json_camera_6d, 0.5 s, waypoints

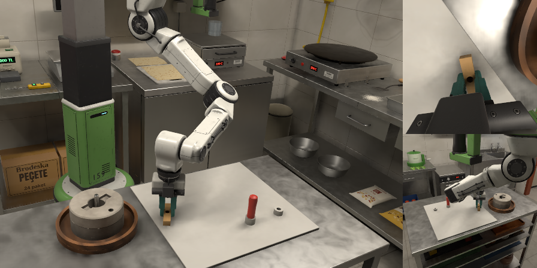R -103 234 1241, -7 90 43, -100 -5 -6, 21. Base. Camera 782, 7 -90 -43
{"arm": {"position": [-0.103, 0.234, 1.241], "rotation": [0.031, 0.432, -0.901, -0.997, -0.051, -0.059], "gripper": 0.021}, "base": [0.000, 0.000, 0.000]}

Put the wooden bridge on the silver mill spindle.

{"arm": {"position": [-0.102, 0.190, 1.219], "rotation": [0.027, 0.432, -0.902, -0.997, -0.053, -0.055], "gripper": 0.000}, "base": [0.000, 0.000, 0.000]}
